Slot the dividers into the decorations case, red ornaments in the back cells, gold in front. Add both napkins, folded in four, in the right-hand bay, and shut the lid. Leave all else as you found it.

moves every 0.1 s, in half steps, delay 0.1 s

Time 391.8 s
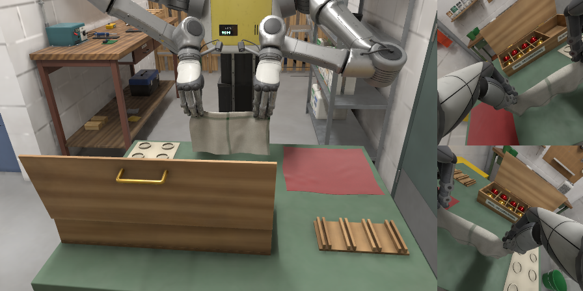C528 R482594482508600499487500401000t517543635i526553635m507553636r489552632e403501515 L526594476493600501512500599000t517459635i526448635m508445637r489448632e619567498

R501510503500498500500t506544475 L501510503501502503500t506455475
R501516503t506544475 L501516503t506455475
R502518501t506544475 L502518501t506455475
R501520498t506544475 L501518498t506455475
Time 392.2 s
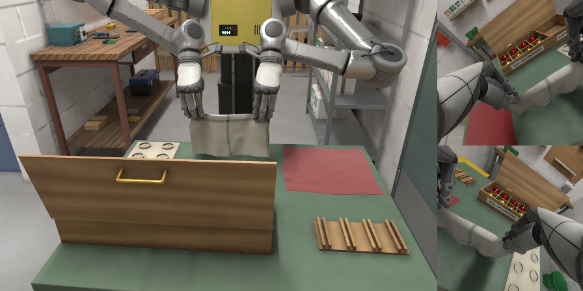C528 R482597482508600499488500401000t517543635i526553635m507553636r489552632e404504514 L526597476492600501513500599000t517459635i526448635m508445637r489448632e620569500

R499518493t506544475 L501518494t506455475
R498516490t506544475 L498518490t506455475
R499514488t506544475e503504495 L500514487t506455475
R498512490t506544475 L498512490t506455475
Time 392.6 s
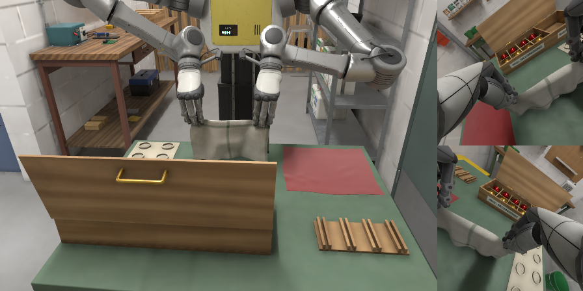C528 R482601480508600499488500401000t517543635i526553635m507553636r489552632e404506513 L526601474492600502513500599000t517459635i526448635m508445637r489448632e621570501

R500508496t506544475 L500510496t506455475
R502508505t506544475 L501508507t506455475
R502506514t506544475 L501504516t506455475
R503504521t506544475 L503504521t506455475
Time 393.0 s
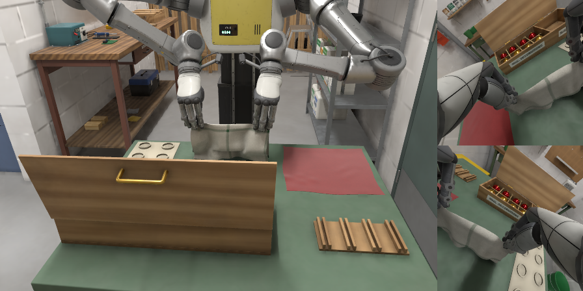C528 R482602479508600499488500401000t517543635i526553635m507553636r489552632e404508512 L526602474492600501513500599000t517459635i526448635m508445637r489448632e621571502

R502504523t506544475 L503504521t506455475
R503504521t506544475 L504504520t506455475
R502506514t506544475 L501506516t506455475
R501508507503500499500t506544475 L500508509t506455475
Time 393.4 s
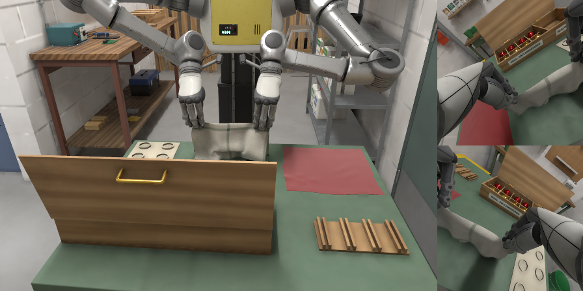C528 R483604484508600499488500401000t517543635i526553635m507553636r489552632e404510512 L527604478492600501513500599000t517459635i526448635m508445637r489448632e621573504

R499510502t506544475 L499510502503500499500t506455475
R498512495504500500500t506544475 L499512493507500499500t506455475
R499514488507500499500t506544475 L498512486507500499500t506455475e501492494
R500512482510500498500t506544475 L500510482507500499500t506455475e500488491
